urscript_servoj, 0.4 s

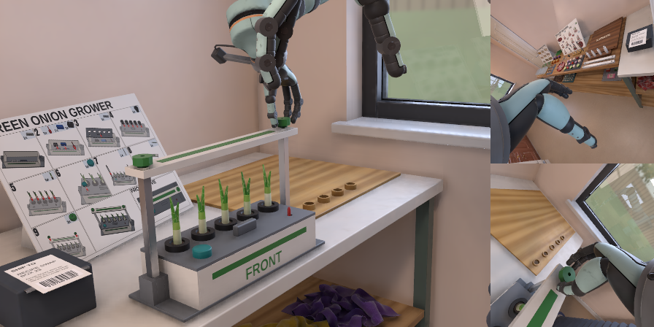R joints 66 90 -82 103 -140 132 -59, 323 -494 237, 0 0 -100, -78 -62 0, 35, tips 13 15 105, 20 63 106, 5 63 105. L joints 91 59 -70 118 98 -101 112, 457 115 383, 0 0 -100, -100 0 0, 81, tips 13 10 103, 18 -89 104, 3 -90 105. Torso joints 405. Base. Camera 613 518 421, -20 -95 -25, -97 22 -5
servoj([1.1546, 1.5738, -1.4349, 1.8061, -2.4489, 2.2999, -1.0383]) # right
rq_move(144) # right
set_thumb([0.013, 0.015, 0.105]) # right
set_index([0.020, 0.063, 0.106]) # right
set_middle([0.005, 0.063, 0.105]) # right
servoj([1.5864, 1.0324, -1.2259, 2.0682, 1.7164, -1.7602, 1.9537]) # left
rq_move(0) # left
set_thumb([0.013, 0.010, 0.103]) # left
set_index([0.018, -0.089, 0.104]) # left
set_middle([0.003, -0.090, 0.105]) # left
set_torso([0.405])
set_base([0.000, 0.000, 0.0000])

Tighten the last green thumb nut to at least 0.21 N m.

servoj([1.1399, 1.5598, -1.4161, 1.7525, -2.4054, 2.3280, -0.9735]) # right
rq_move(179) # right
set_thumb([0.013, 0.021, 0.105]) # right
set_index([0.020, 0.056, 0.106]) # right
set_middle([0.005, 0.058, 0.105]) # right
set_base([0.000, 0.000, -0.0004])
